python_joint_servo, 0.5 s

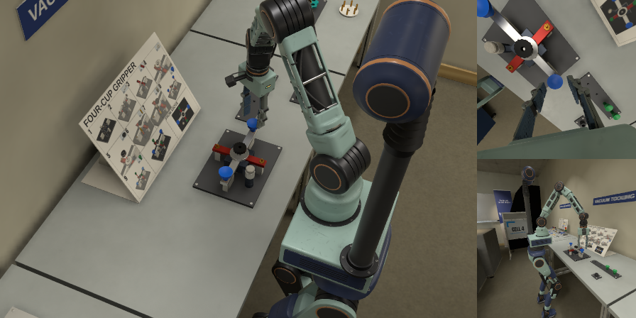R joints 16 29 -31 119 24 37 55, 342 -281 127, 1 -1 -100, 89 -46 1, 54. Torso joints 387. Base. Camera -70 937 1424, 23 -61 -76, -92 -39 4
arm.servo_j([0.282, 0.500, -0.534, 2.079, 0.411, 0.651, 0.952])
arm.gripper.move(0.054)
torso.move(0.387)
base.move(0.000, 0.000, 0.000)

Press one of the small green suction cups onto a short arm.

arm.servo_j([0.427, 0.626, -0.538, 1.751, 0.395, 0.870, 0.867])
arm.gripper.move(0.053)
